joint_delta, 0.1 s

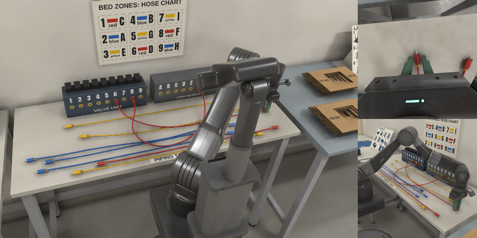R joints 50 58 52 0 71 40, 438 -547 13, 0 0 -100, -100 -1 0, 25. Torso joints 405. Base. Camera -611 331 1006, 71 -28 -65, -33 -94 6

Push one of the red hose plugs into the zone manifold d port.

R501498503501494499475 B500500500
